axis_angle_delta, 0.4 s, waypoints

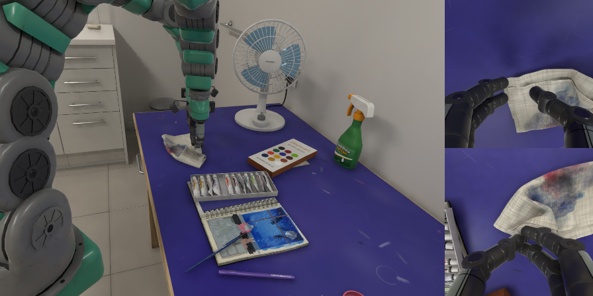R 582 -108 64, 0 0 -100, 62 78 0, 0, tips 0 -2 144, 12 11 145, -12 2 147. L 686 5 53, -1 0 -100, -66 -75 0, 27, tips 0 22 146, 12 -21 147, -12 -21 147. Camera -11 -615 498, 71 50 -50, 60 -80 7

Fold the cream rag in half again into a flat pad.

right position: 0.0 0.0 -0.2; rotation: 0.74 -0.62 -0.26 0.2; thumb: 0.0 1.0 -0.5; index: 0.0 -0.5 -0.2; middle: 0.0 -1.2 -0.5
left position: 0.1 -0.3 -0.4; rotation: -0.21 -0.74 -0.64 0.5; gripper: 2.6; thumb: 0.0 0.0 0.0; index: 0.0 0.0 0.0; middle: 0.0 0.0 0.0
